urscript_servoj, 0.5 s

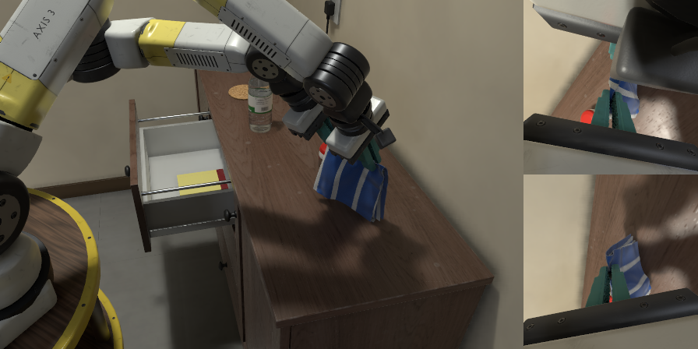R joints -9 47 -68 103 -93 -46 4, 635 -500 382, 54 -12 -83, -81 21 -55, 7. L joints -18 86 82 63 -108 68 -25, 656 -428 381, 44 -36 -82, -81 22 -54, 7. Camera -87 -698 884, 68 42 -60, 52 -85 0
servoj([-0.1653, 0.8173, -1.1784, 1.7989, -1.6201, -0.8039, 0.0673]) # right
rq_move(239) # right
servoj([-0.3153, 1.4953, 1.4372, 1.1002, -1.8930, 1.1946, -0.4315]) # left
rq_move(238) # left

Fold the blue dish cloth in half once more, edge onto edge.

servoj([-0.2014, 0.7583, -1.1955, 1.9956, -1.5126, -0.7823, -0.1440]) # right
servoj([-0.2348, 1.4912, 1.4265, 1.3735, -1.9600, 1.2465, -0.2327]) # left
rq_move(242) # left
